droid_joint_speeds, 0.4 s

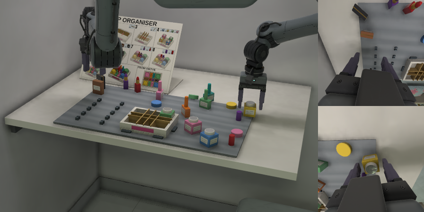R joints 10 52 -49 103 -63 -45 131, 284 -287 49, 0 0 -100, -31 -95 0, 66. L joints 8 1 4 91 3 -99 -45, 477 284 133, 0 0 -100, -61 -79 0, 66. Torso joints 585. Base. Camera -1319 312 767, 90 -14 -40, -14 -99 3

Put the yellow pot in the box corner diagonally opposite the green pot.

[0.00, 0.00, 0.00, 0.00, 0.00, 0.00, 0.00, 0.65, 0.00, 0.00, 0.00, 0.00, 0.00, 0.00, 0.00, 0.29, 0.000, 0.000, 0.000, 0.000]
